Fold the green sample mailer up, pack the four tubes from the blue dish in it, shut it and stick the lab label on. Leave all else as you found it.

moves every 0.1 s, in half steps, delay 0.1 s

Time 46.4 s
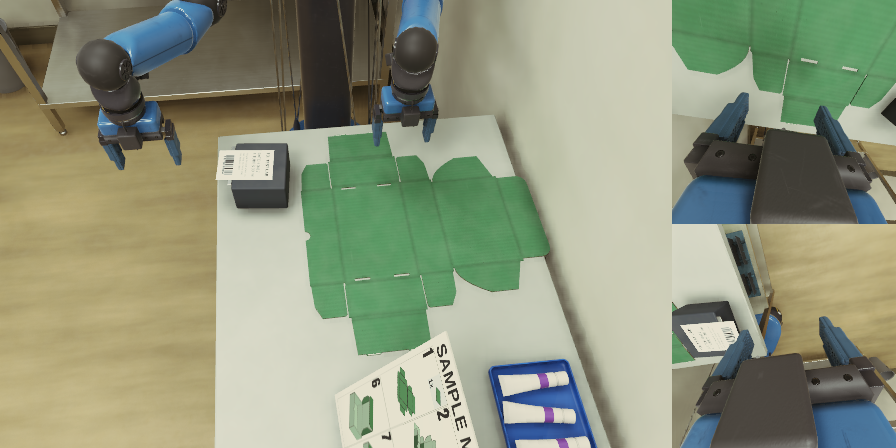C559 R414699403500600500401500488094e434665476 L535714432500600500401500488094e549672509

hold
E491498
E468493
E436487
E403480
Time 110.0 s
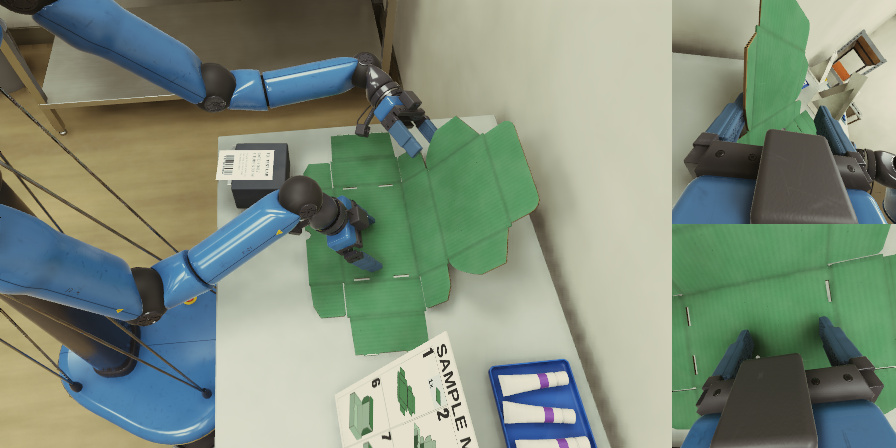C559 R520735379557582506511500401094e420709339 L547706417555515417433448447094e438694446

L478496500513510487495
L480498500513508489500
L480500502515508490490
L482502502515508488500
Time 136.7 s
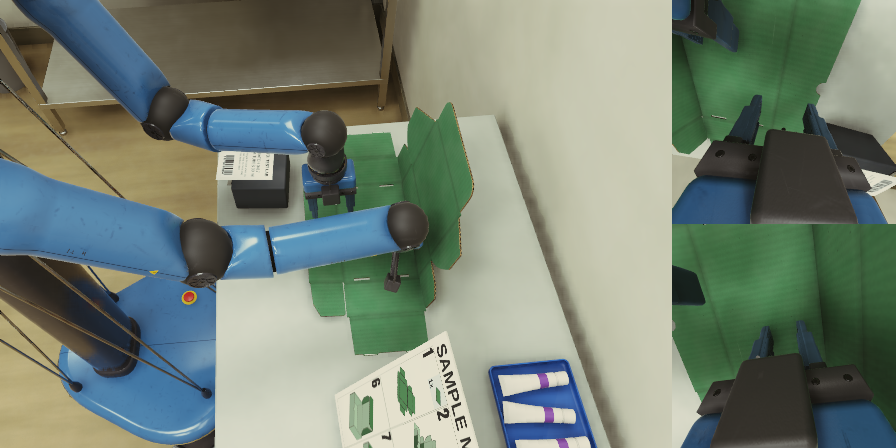C559 R528735380497593537600499509035e453670340 L500724393506600501401506489060e424683418

hold
L488504499500502496500
L472506497501502490500
L466508496501502486500
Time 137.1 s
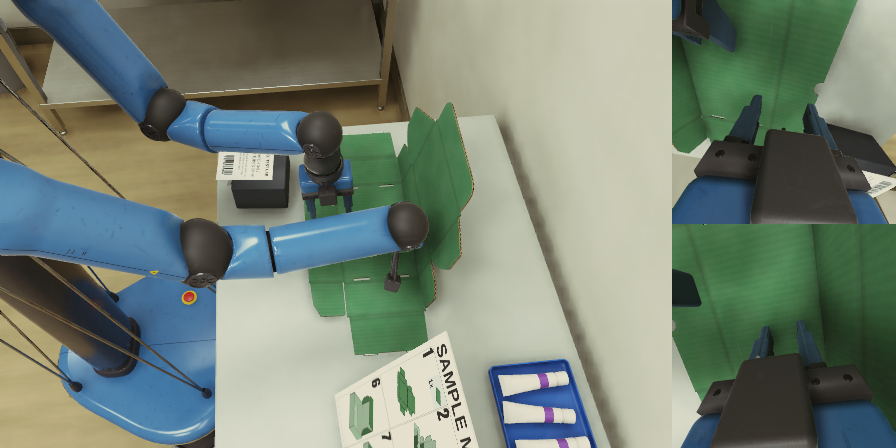C559 R528735380497593537600499509035e453670340 L498724393508600501401508490060e422684419

R496526500 L470508497501502486500
L482518498501502486500
L494526499502500484500
L500530498502500484500
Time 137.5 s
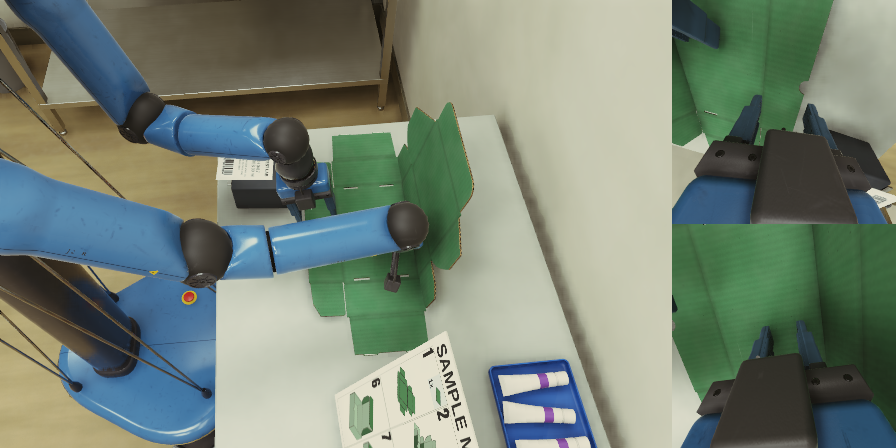C559 R528735380497593537600499509035e453670340 L492727392520598502402520491060e411689421

L500530500502500484500
L504524500501500486500
L508516501501500490500
L510512501501500494500
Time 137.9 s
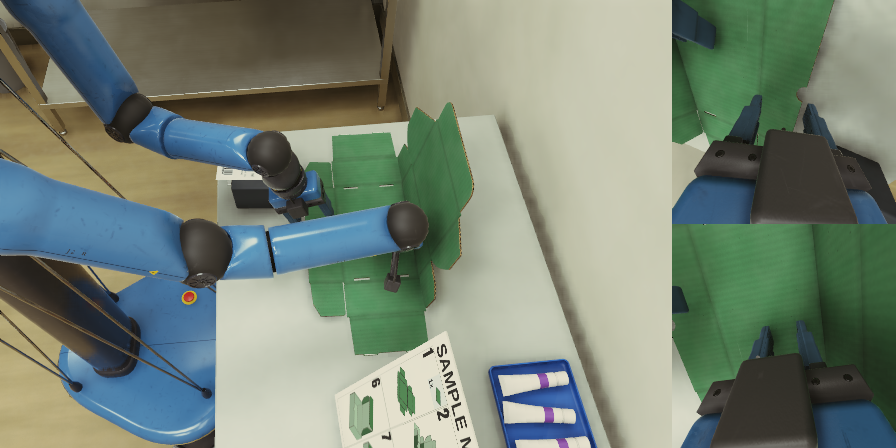C559 R528735380497593537600499510035e453670340 L491732392532595503406532492060e403691423

L510512501500500496500
L512508501
L512504501500500498500
L512500501500500496500
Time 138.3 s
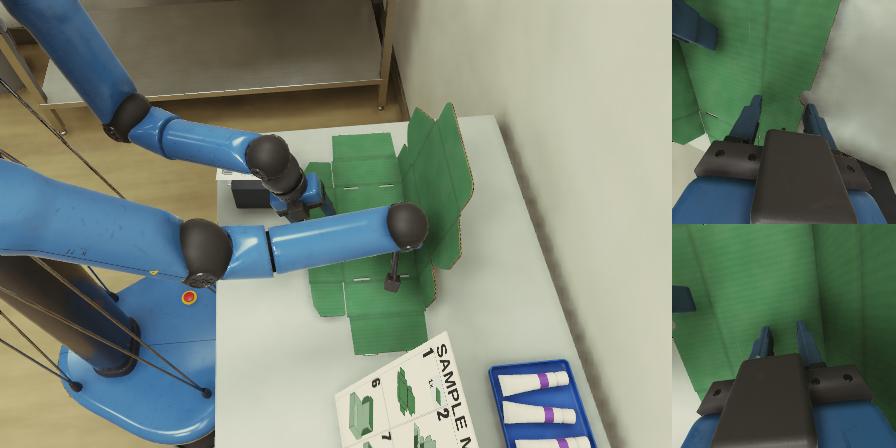C559 R528735380497593537600499510035e453670340 L493733392534594503406534492060e402691424

L510496501501500492500
L508492501501500488500
L508488501501500486500
R496528500 L508486501502500484500
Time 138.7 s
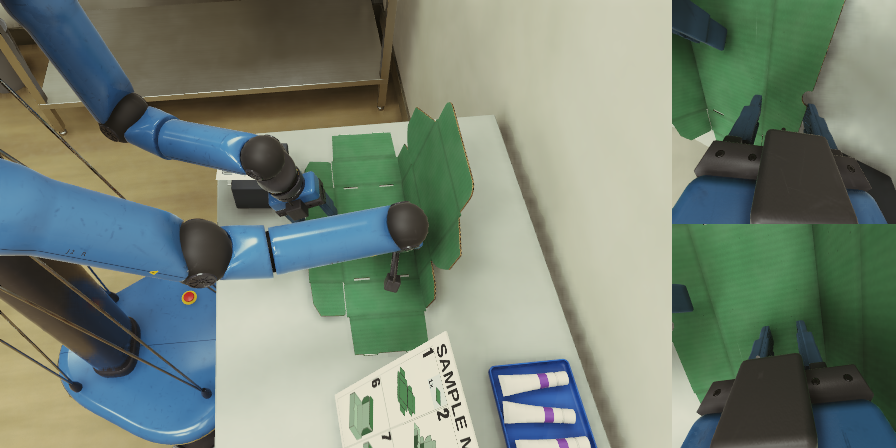C559 R528735380497593537600499510035e453670340 L493731392541591504409542492061e399692424

L510484501502500484500
L512482501502500482500
L514480501502500482500
L518480502502500484500
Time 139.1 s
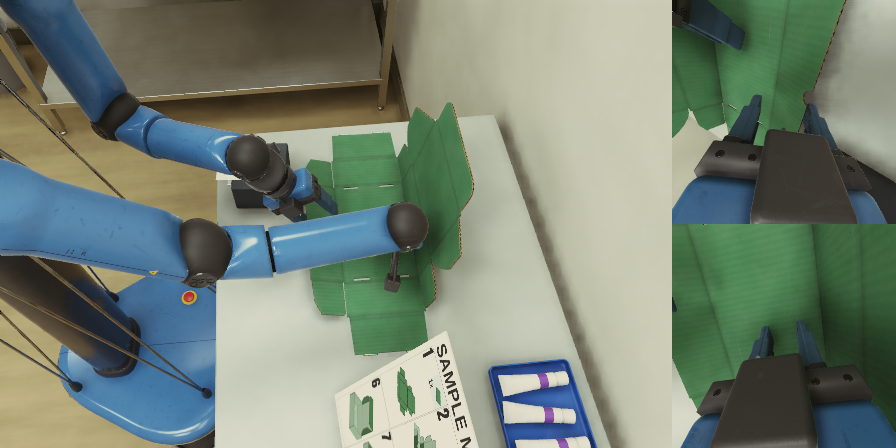C559 R528735380497593537600499510035e453670340 L494727392553585505415553492061e395693426

L522480502502500484500
L526480503501500486500
L528480503501500488500
L532482501
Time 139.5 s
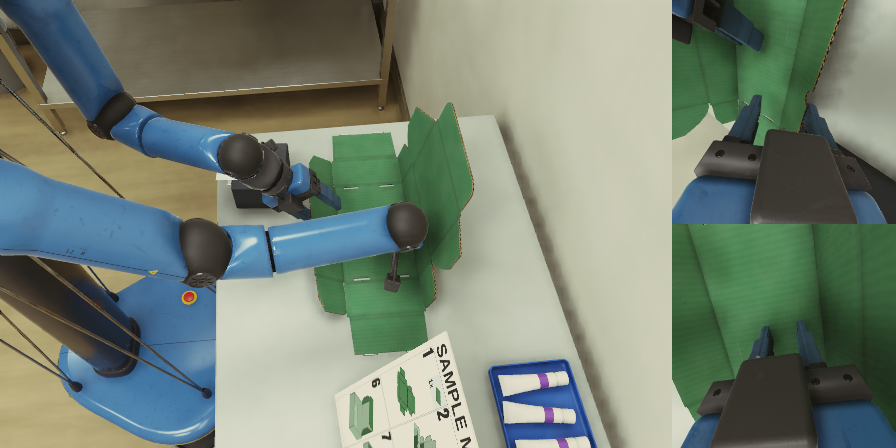C559 R528735380497593537600499509035e453670340 L496723393560580506420560493061e394693427

L534486502
L526492501
hold
hold
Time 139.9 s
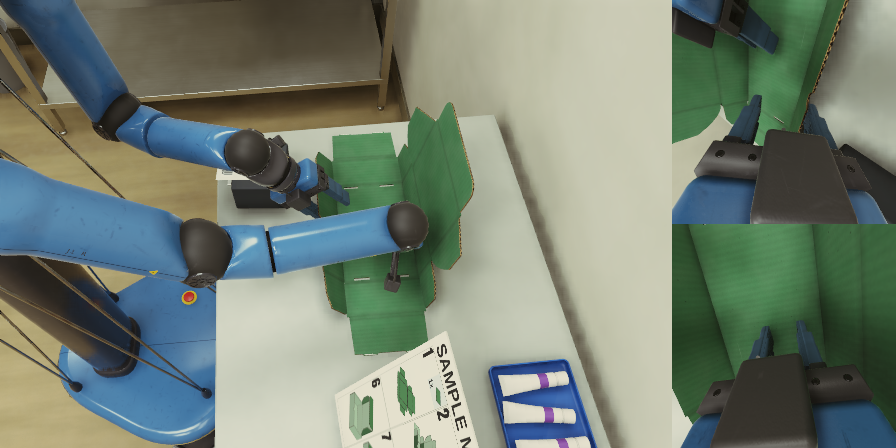C559 R528735380497593537600499509035e453670340 L500720393561579506421561493061e397692425

L520496502
L530490503
L536492504
L538494504
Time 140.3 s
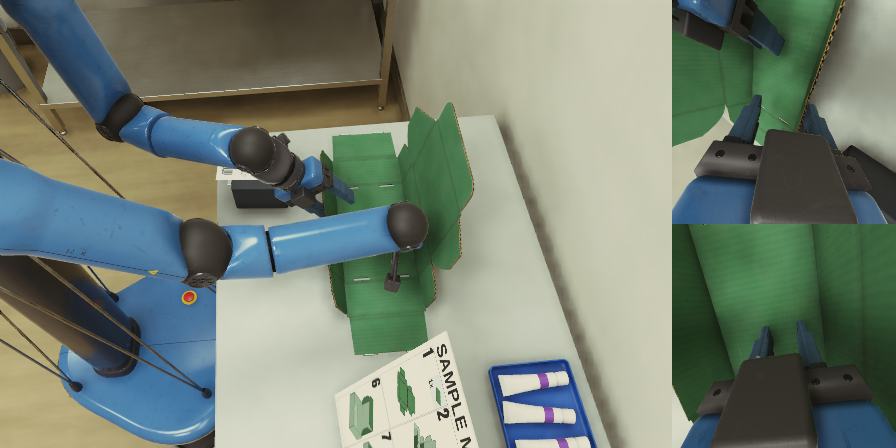C559 R528735380497593537600499510035e453670340 L503719393561579506421561493060e399692425

L538498504
L536502504
L536504504
L536508502
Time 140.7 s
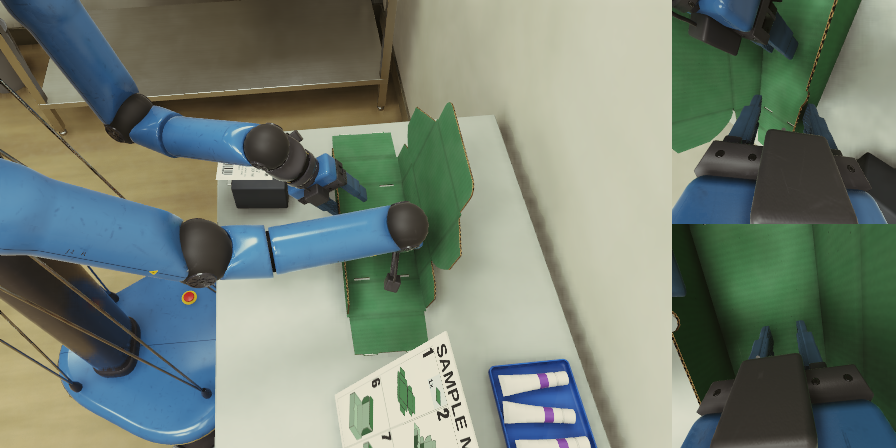C559 R528735380497593537600499510035e453670340 L510718394561579506421561493060e405691423

L534510502
L530512501
L528514501
L524514502
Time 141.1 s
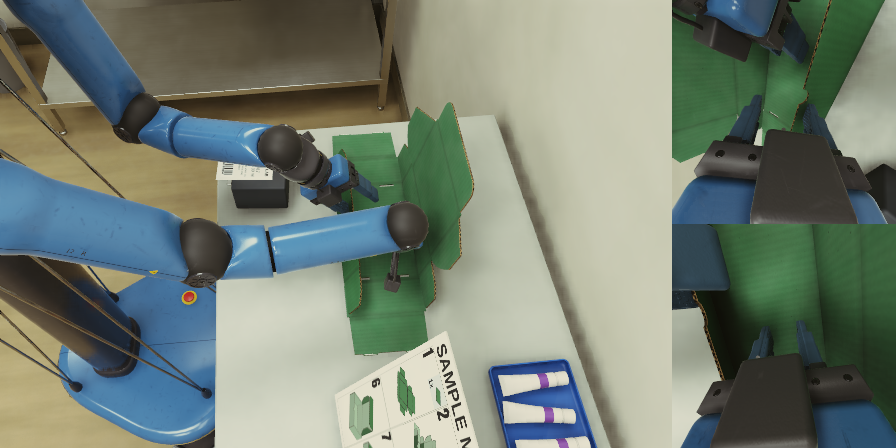C559 R528735380497593537600499510035e453670340 L515719394561579506421561493060e408690422

L522514502
L518514500
L514510499
hold
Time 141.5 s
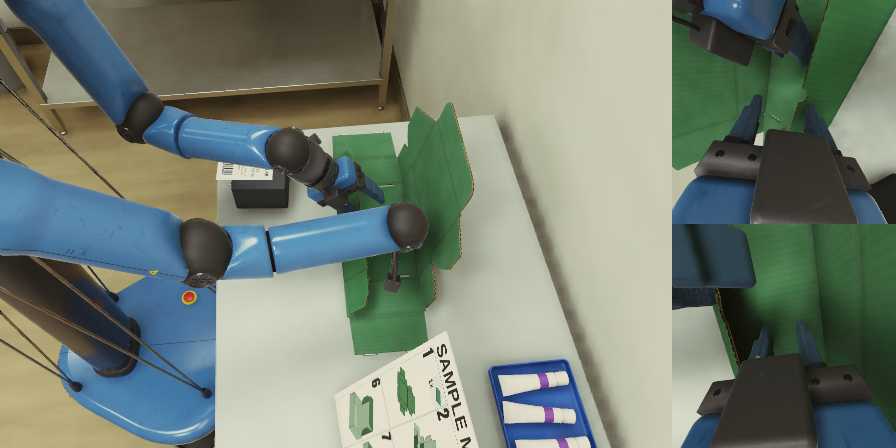C559 R528735380497593537600499510035e453670340 L517721395561579506421562493060e410689421

hold
L500500498
L490494499
L484490498
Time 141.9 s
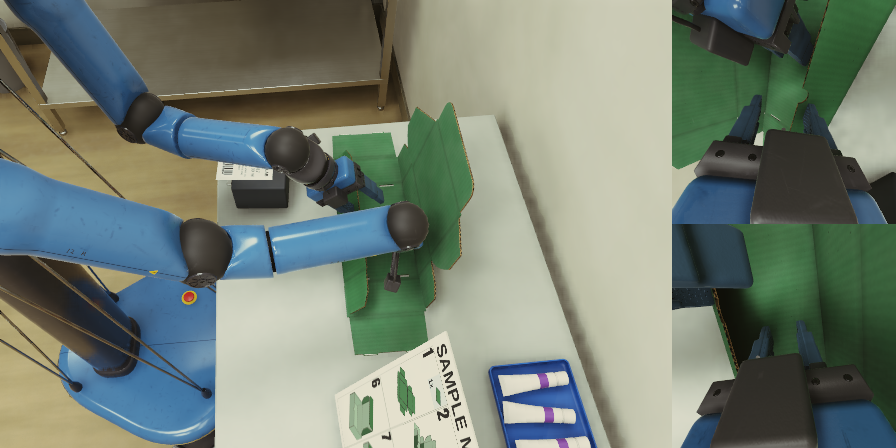C559 R528735380497593537600499510035e453670340 L516720394561579506421561493060e410689421

L482490498
L480492498
L476494498
L474494497
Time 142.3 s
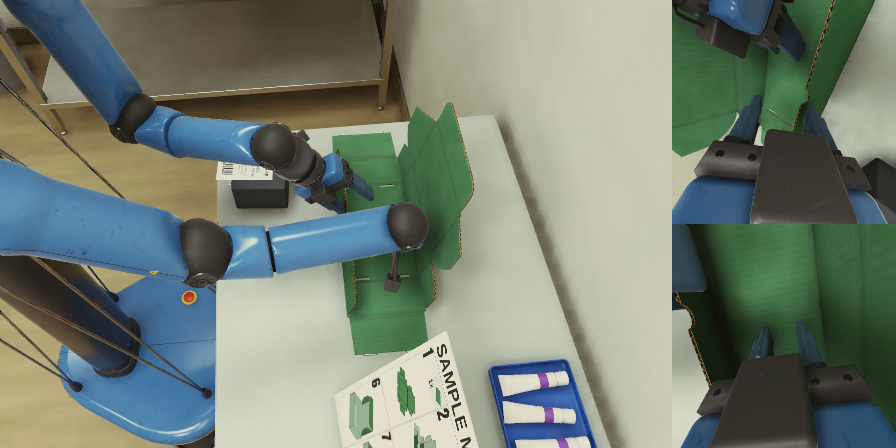C559 R528735380497593537600499510035e453670340 L510717394561579506422562493060e405691423

L474496497
L476500498
L482502498
L494502497
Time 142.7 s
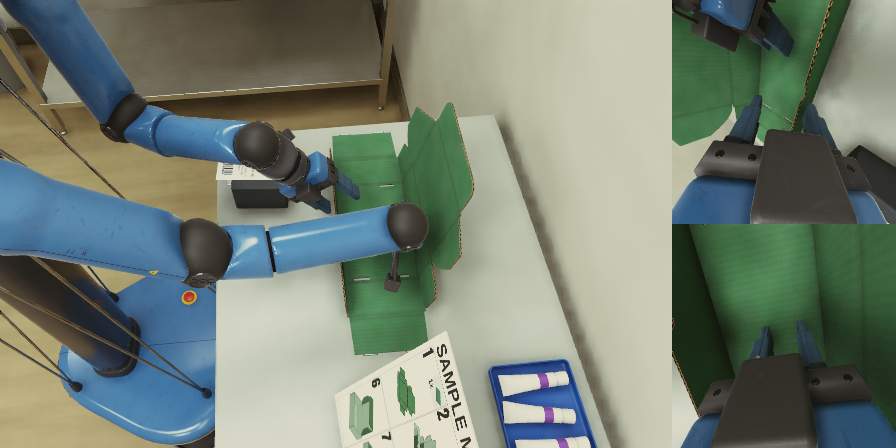C559 R528735380497593537600499510035e453670340 L504716393562579506422562493060e401692424

L502502498
hold
hold
R496524500 L493484505500500500495
R496520500 L485466509500500500490
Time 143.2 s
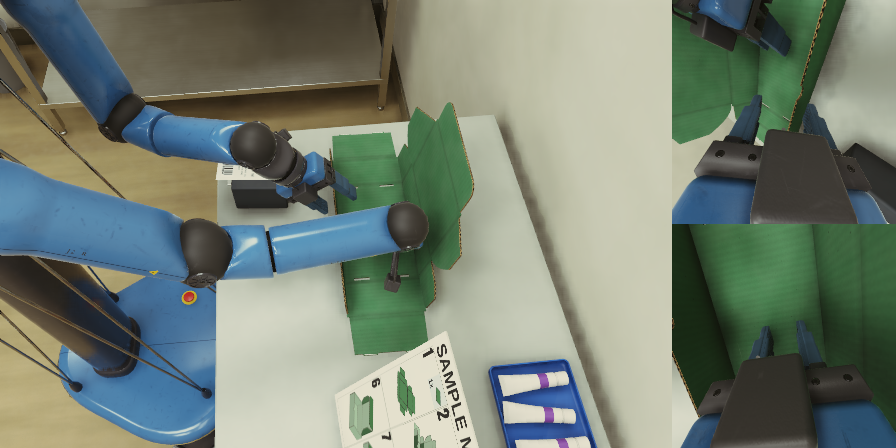C559 R528735380497593537600499510035e453670340 L503715393561579506422562493060e399692424

R496516500 L481458508
R496514500 L481460510498500502492
R496510500 L481474528491492507500
R496506502 L481490548483482512495
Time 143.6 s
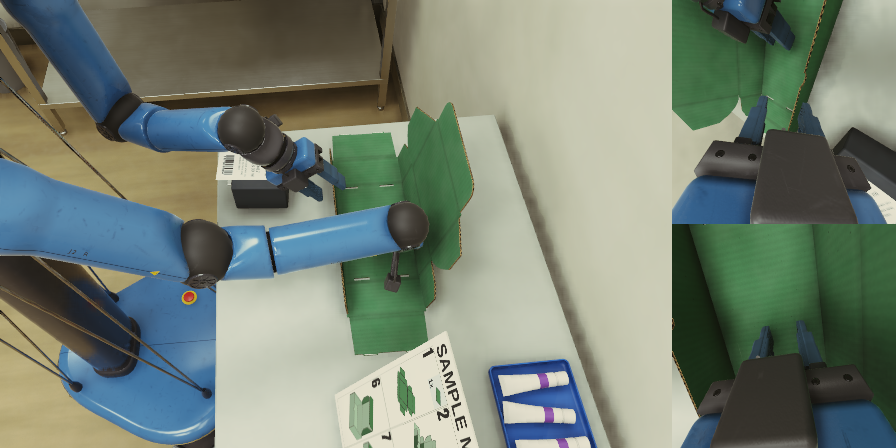C559 R528735380497593537600499510035e453671340 L498706396561579505421561491045e398692426

R493506509 L478496554479478512500
R488506519 L478496556479478512495
R485506525 L478496556478478514500
R487506525 L478496556478478514495
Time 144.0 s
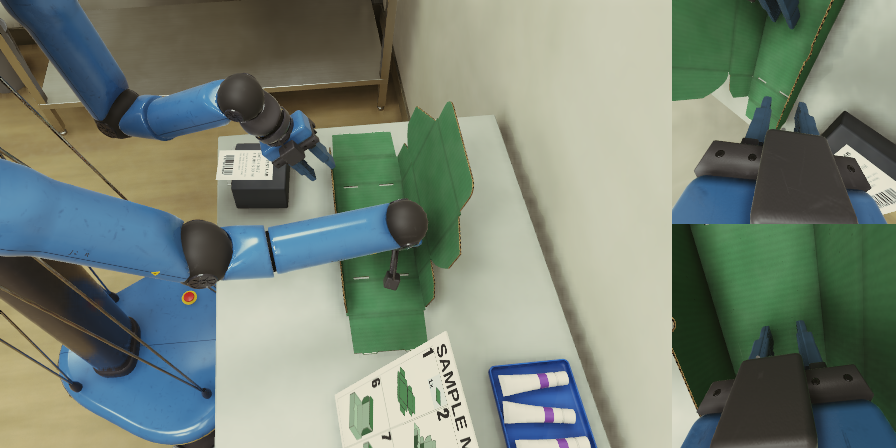C559 R527735381497593537600500510035e452671340 L494705406554584502419552472035e396693428

R487506525 L478498556479478512500
R488506523 L480496556479476512495
R490506523 L478496554478478514500
R489506525 L478496554478478514495
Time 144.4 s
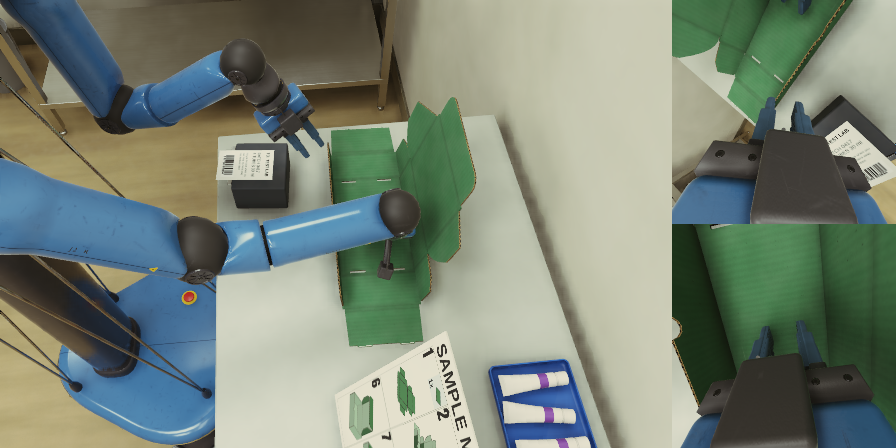C559 R524735386497593537599500510035e450672342 L489704419546589496422538451025e395693431

R488506523 L478496554480478514500
R488508523 L481496552480478514500
R490508523 L484504541477480512500
R488506523 L487512527475482509497
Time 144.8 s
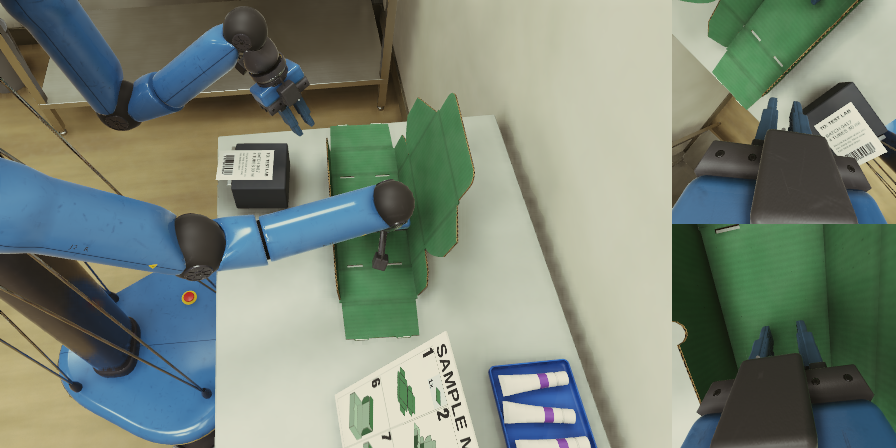C559 R522735390497593537599500510035e449673344 L485703430538592488428521433020e396693433

R488506523 L492516521477482508500
R490506523 L492514521477482508500
R491506525 L492514519475482509500
R489506525 L492514521475482509496
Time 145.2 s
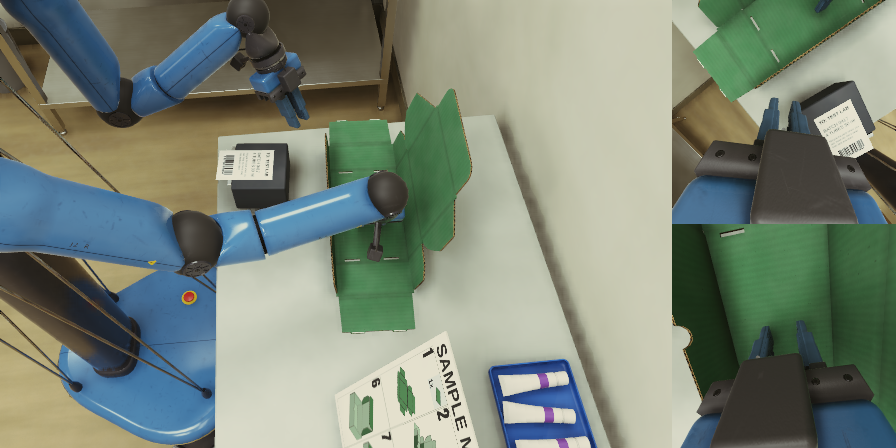C559 R520735395497593537599500510035e448673346 L482706435534591476438503422017e395693435

R489508525 L492514521475484507500
R489508525 L492514521475484507500
R490508523 L492514521475482509500
R490508523 L492512521477482510497
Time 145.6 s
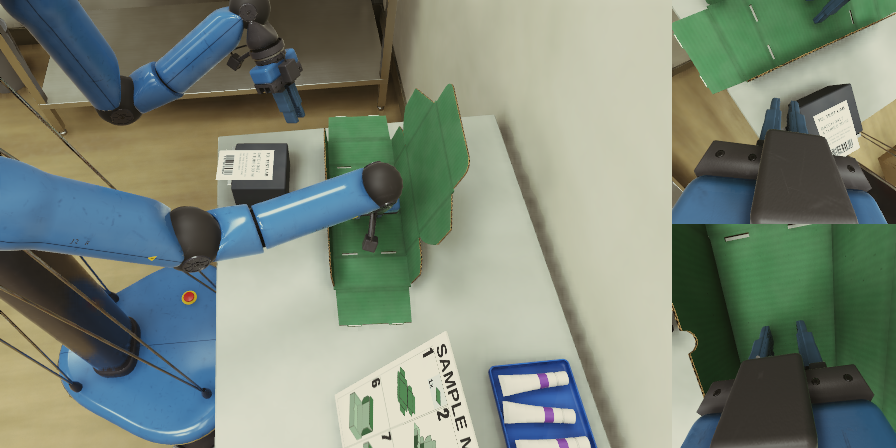C559 R518735400497593536599500510035e447674348 L480709440533586461451480415013e394693437

R489508525 L492514521477482508507
R489508527 L492514521475482507500
R489508525 L492514521475484509500
R492508523 L494512521475484509500
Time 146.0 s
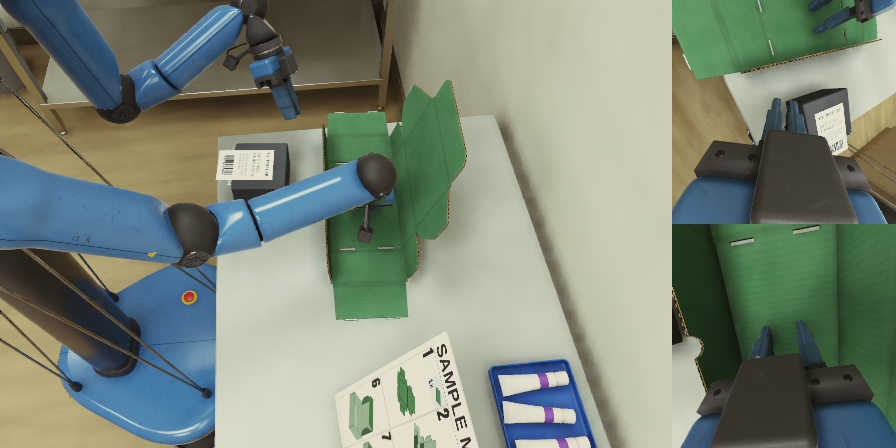C559 R516735404497593536599500510035e446674349 L478712444533581451463464415010e393693438

R494508517 L494512523475482507500
L494514523477482508503
L494514521477482510503
L496514522475482509494
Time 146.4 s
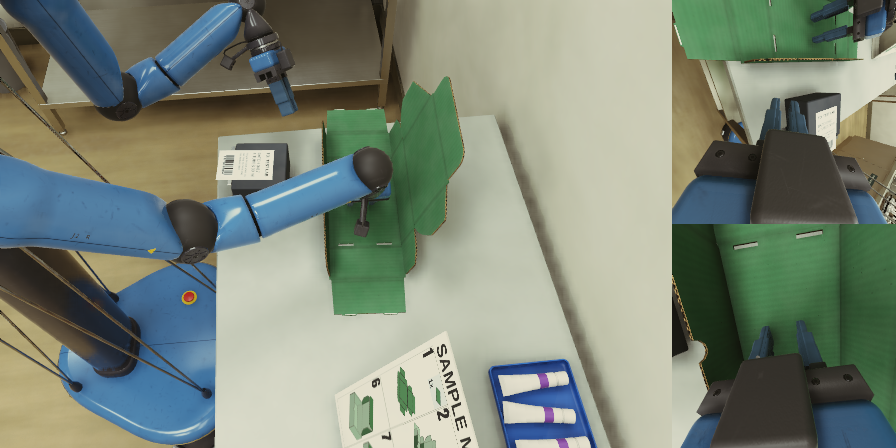C559 R515735407497593537599499510035e445674351 L476715449536572440478444420013e393693440

L496514524475482507500
L494512523475482507487
L494512523475482509500
L496512524477484510500
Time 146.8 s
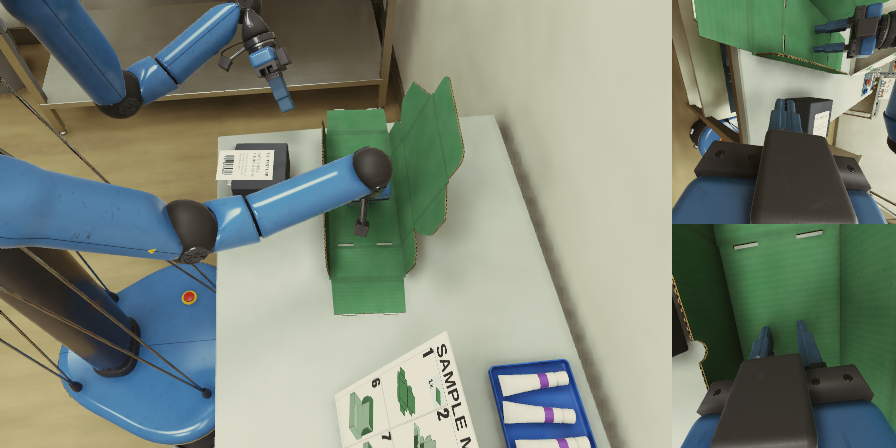C559 R515735407497593537599499510035e445674351 L474717454540561432493428431000e392693441

L496512524477484508500
L496516520477484508500
L505528507485490505500
L515538493496496502500
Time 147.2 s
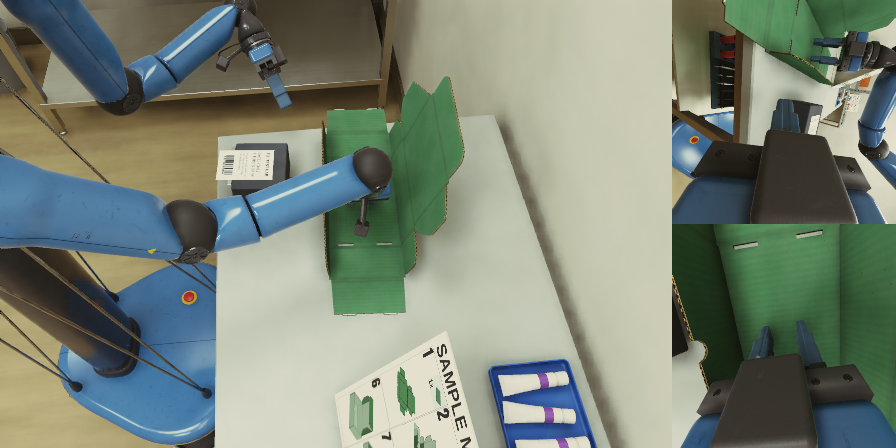C559 R515735407497593537599499510035e445674351 L474721459545552427505417444000e393693443

L518544486
L518542486
L511526493
hold
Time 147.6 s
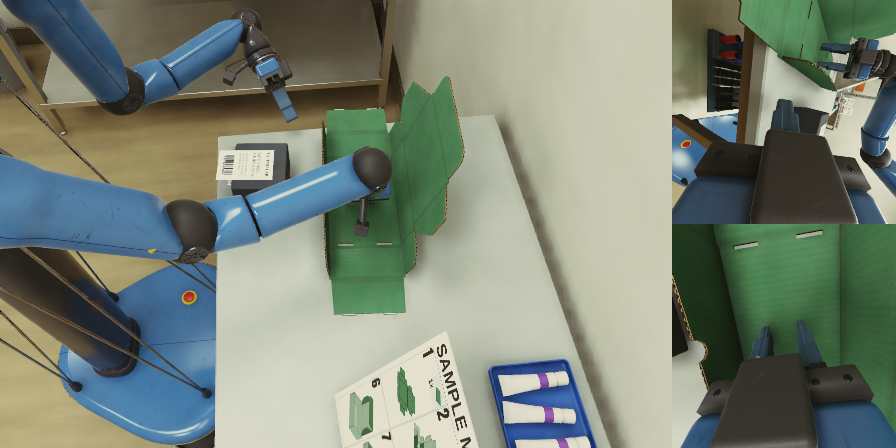C559 R515735407497593537599499510035e445674351 L477729456546551427505417445000e394693443

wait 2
L502502500
R500506502
L502500502
Re500512500 L502498502e500512500
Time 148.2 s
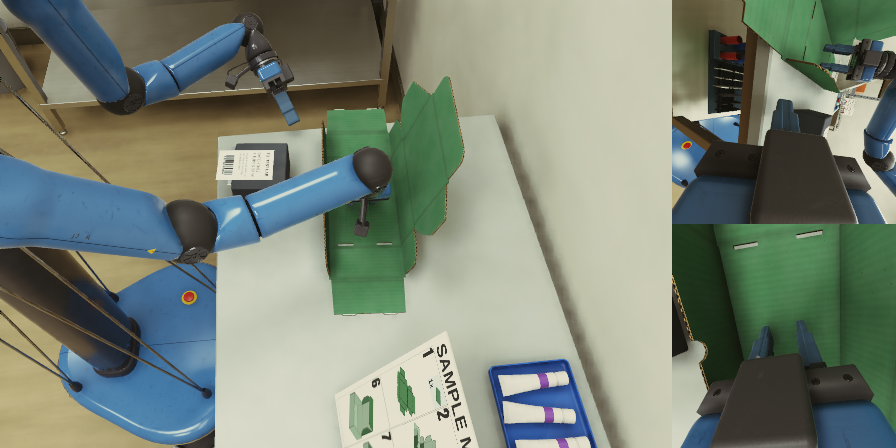C559 R515735407497593537599499510035e445674351 L477730456546552428505417444000e394693443

R500504502e498524500 Le500522500
Re498532500 Le498530498
Re500534500 Le500534500
Re500536500 Le500536500
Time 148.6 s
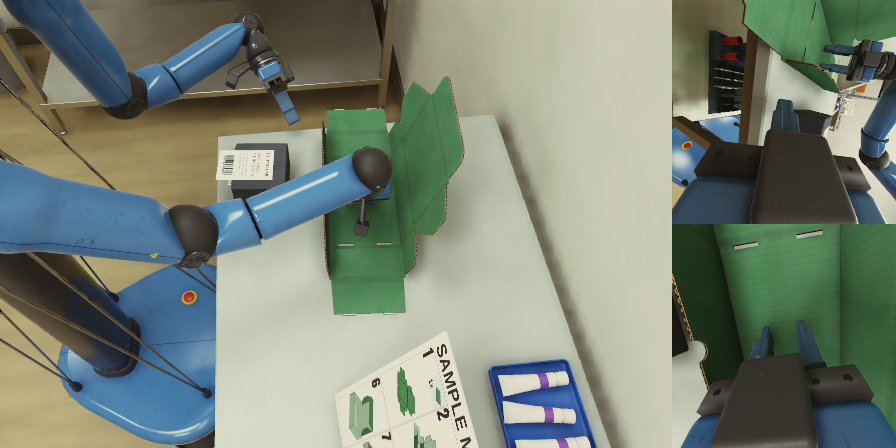C559 R515735407497593536599500510035e445678350 L477730456546552428506417444000e393697443

Re500538500 Le502538500
Re502536500 Le502538502
Re502534500 Le502536502
R502506502e502530500 L500500500e504532502
